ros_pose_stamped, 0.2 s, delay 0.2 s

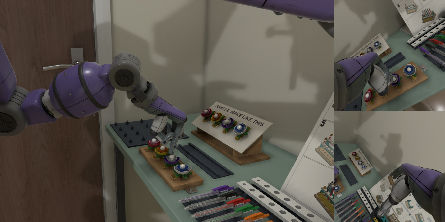R 493 -163 371, 0 0 -100, 95 30 0, 96, tips 15 -12 123, 21 106 124, 4 106 125, -13 107 122. L 446 101 56, 0 0 -100, -99 13 0, 0, tips 21 -44 80, 18 -47 124, 6 -44 74, -10 -40 66. Base. Camera 83 -458 339, 51 82 -27, 85 -53 1
right_pose: {position: {x: 0.4933, y: -0.1631, z: 0.3714}, orientation: {x: 0.591, y: 0.807, z: -0.001, w: 0.000}}
right_gripper: {position: 0.0960}
right_thumb: {thumb_x: 0.0150, thumb_y: -0.0120, thumb_z: 0.1231}
right_index: {index_x: 0.0211, index_y: 0.1057, index_z: 0.1242}
right_middle: {middle_x: 0.0040, middle_y: 0.1062, middle_z: 0.1253}
right_ring: {ring_x: -0.0125, ring_y: 0.1067, ring_z: 0.1216}
left_pose: {position: {x: 0.4457, y: 0.1005, z: 0.0557}, orientation: {x: -0.661, y: 0.751, z: -0.001, w: 0.002}}
left_gripper: {position: 0.0000}
left_thumb: {thumb_x: 0.0210, thumb_y: -0.0442, thumb_z: 0.0805}
left_index: {index_x: 0.0176, index_y: -0.0472, index_z: 0.1244}
left_middle: {middle_x: 0.0062, middle_y: -0.0439, middle_z: 0.0741}
left_ring: {ring_x: -0.0098, ring_y: -0.0403, ring_z: 0.0657}
base: {forward: 0.0000, left: 0.0000, turn_left: 0.000}

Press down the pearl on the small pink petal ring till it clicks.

right_pose: {position: {x: 0.4930, y: -0.1631, z: 0.3719}, orientation: {x: 0.591, y: 0.807, z: -0.001, w: 0.001}}
right_thumb: {thumb_x: 0.0149, thumb_y: -0.0119, thumb_z: 0.1231}
left_pose: {position: {x: 0.4520, y: 0.1413, z: 0.0647}, orientation: {x: -0.660, y: 0.751, z: -0.001, w: 0.002}}
left_thumb: {thumb_x: 0.0210, thumb_y: -0.0446, thumb_z: 0.0806}
left_index: {index_x: 0.0166, index_y: -0.0482, index_z: 0.1244}
left_middle: {middle_x: 0.0062, middle_y: -0.0439, middle_z: 0.0740}
left_ring: {ring_x: -0.0098, ring_y: -0.0404, ring_z: 0.0657}
base: {forward: 0.0000, left: 0.0001, turn_left: 0.000}
